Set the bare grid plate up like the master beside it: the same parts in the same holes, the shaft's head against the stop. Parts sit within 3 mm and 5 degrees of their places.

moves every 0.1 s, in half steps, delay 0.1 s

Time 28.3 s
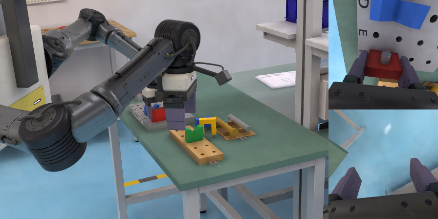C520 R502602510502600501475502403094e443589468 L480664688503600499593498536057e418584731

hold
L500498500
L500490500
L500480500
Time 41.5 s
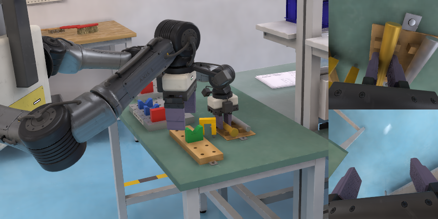C520 R502602510502600501475502403094e443589468 L538671668503600499593498537020e463615702

hold
L500490500
L498476502
L497454504
L491438511
L473428524
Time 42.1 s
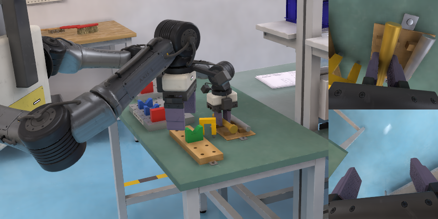C520 R502602510502600501475502403094e443589468 L537666668503600499593498537019e462613703

L452428538
L436440549
L424454552
L418464553
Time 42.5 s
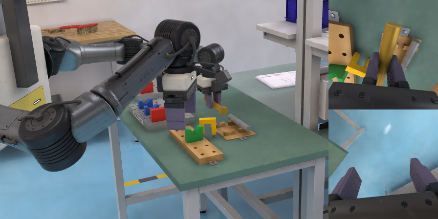C520 R502602510502600501475502403094e443589468 L528652676503600499593497537019e454606713

L416470555
L419476557
L421480557
L421480559
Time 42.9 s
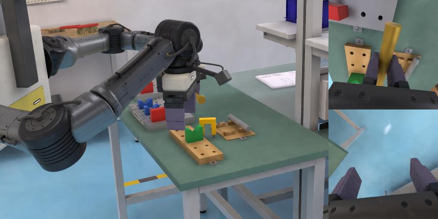C520 R502602510502600501475502403094e443589468 L512646686503600499593497537019e436596725

L419484561
L417488559e408442522
L417492557
L417502557500500500500
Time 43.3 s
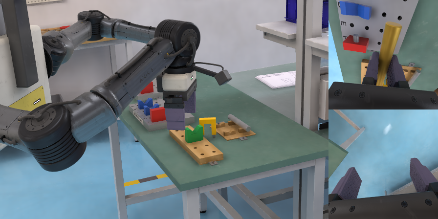C520 R502602510502600501475502403094e443589468 L492642700503600499593498537019e416583731

L417516557
L429530547
L444542537
L467548524
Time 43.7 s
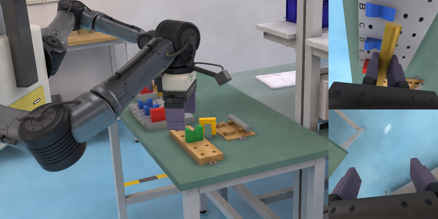C520 R502602510502600501475502403094e443589468 L476645711503600499593498537019e399573732

L483546512
L495534505
L498520502
hold
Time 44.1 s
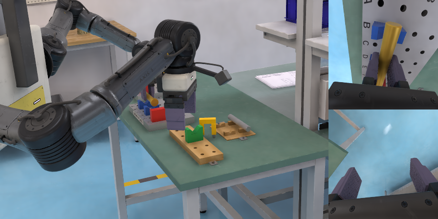C520 R502602510502600501475502403094e443589468 L469656715503600499593498537019e398572731

hold
hold
L502498502
hold
L502502500
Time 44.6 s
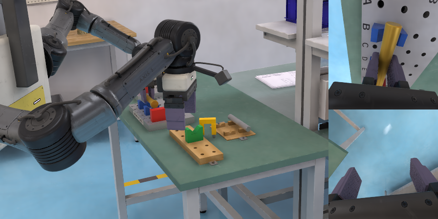C520 R502602510502600501475502403094e443589468 L469658715503600499593498537019e399572731

L502506498
L502508498
L502508500
L502508500
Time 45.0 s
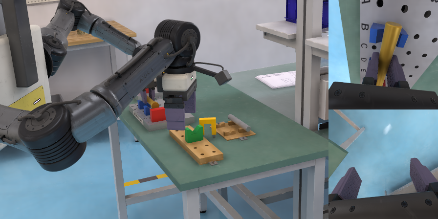C520 R502602510502600501475502403094e443589468 L470659715503600499593498537019e400573732

L502508500
L502508500
L500508498
L500508500
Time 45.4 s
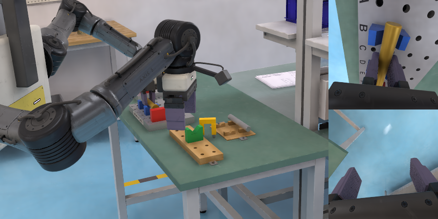C520 R502602510502600501475502403094e443589468 L470662715503600499593498537019e401573732

L500506500
hold
L502502502
hold
L500498500500500500500
hold
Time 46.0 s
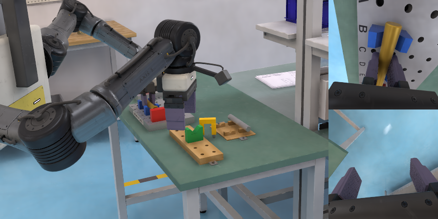C520 R502602510502600501475502403094e443589468 L470663715503600499593498537019e401574732

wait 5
L502498500
hold
L502498498
hold
hold
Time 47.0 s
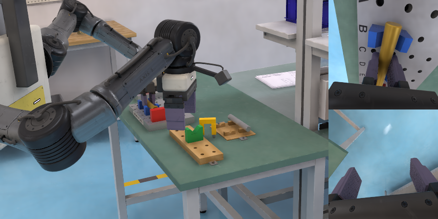C520 R502602510502600501475502403094e443589468 L470663714503600499593498537019e402574732

hold
L502498500
hold
hold
L502500498500500500515
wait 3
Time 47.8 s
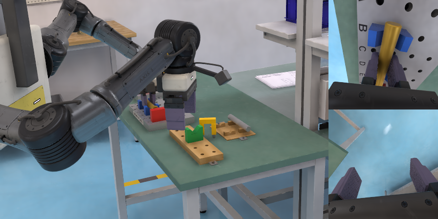C520 R502602510502600501475502403094e443589468 L470663714503600499593498536026e402574732

hold
hold
L500498502
L500490502
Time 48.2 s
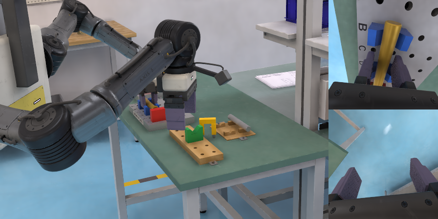C520 R502602510502600501475502403094e443589468 L470663714503600499593498536034e402574732

L500476500
L505458495
L516446484500502500540
L537444461500508500540
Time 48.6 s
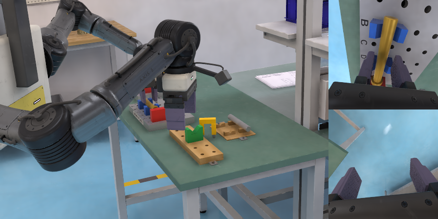C520 R502602510502600501475502403094e443589468 L471657713503600499593498536034e400573732

L555452441500512500540
L566464431500514500540
L568476429500516500539
L568484429500518500500
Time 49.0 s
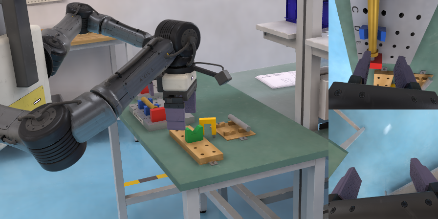C520 R502602510502600501475502403094e443589468 L483647701503600499596498527050e408577732

L567488427500518500500
L567490425500518500500
L567492423500516500500
L565496425500516500500
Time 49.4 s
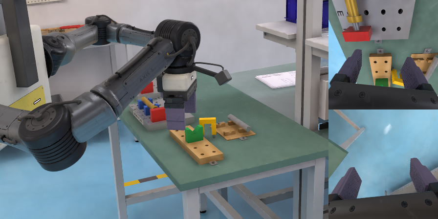C520 R502602510502600501475502403094e443589468 L498644684502600499599498514076e426589729

L565500425500518500500
L567502425500518500500e586540451
L565508427502516500500e580536447
L564514431502514498500e574534444
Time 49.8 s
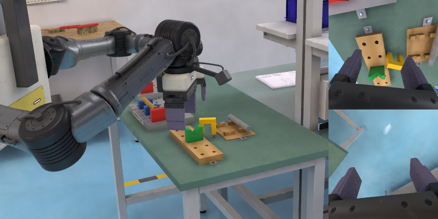C520 R502602510502600501475502403094e443589468 L512644668502600498600499501076e445601720

L555526439500512498500
L541532454500508500500
L525532473500504500500
L513526488
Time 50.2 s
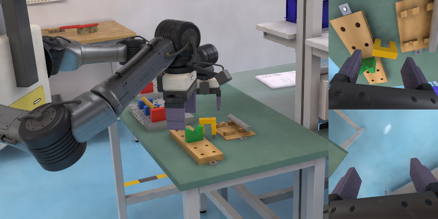C520 R502602510502600501475502403094e443589468 L523650656501600499600499493076e458608708

L503518496
hold
hold
hold
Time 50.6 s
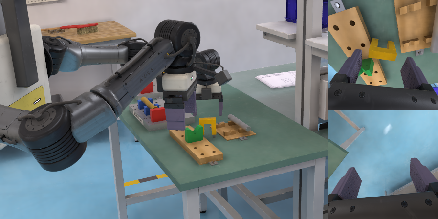C520 R502602510502600501475502403094e443589468 L524653655502600499600498493076e460609706

L500508502
L500518502
L498530500
L498536498
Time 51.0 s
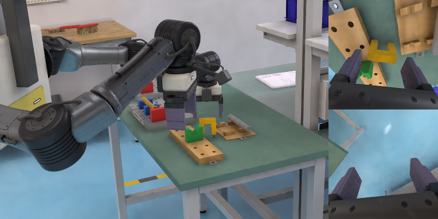C520 R502602510502600501475502403094e443589468 L524656655502600499600498493076e460610707

L498536498
L500532498
L500520498
L500510500
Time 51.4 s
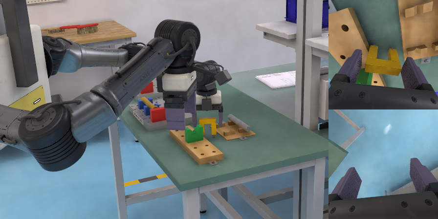C520 R502602510502600501475502403094e443589468 L524663654502600499600498493076e459613706

L500504502
hold
L500500500500502500468
hold
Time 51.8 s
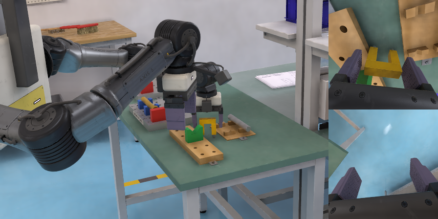C520 R502602510502600501475502403094e443589468 L524664655502600499600498493076e459613706

hold
hold
hold
hold
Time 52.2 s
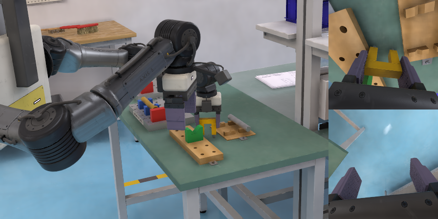C520 R502602510502600501475502403094e443589468 L524664655502600499600498492056e459613706

hold
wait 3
L498490500
L498474502
L497450506500498500500
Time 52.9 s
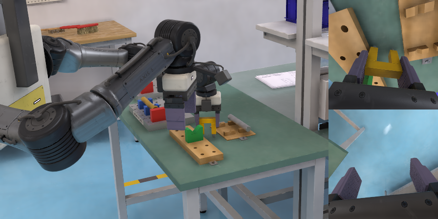C520 R502602510502600501475502403094e443589468 L523662655502600499600498492056e459613706

L492428513500494500500
L479416529500490500500
L463416545500486500500
L447432559500484500500
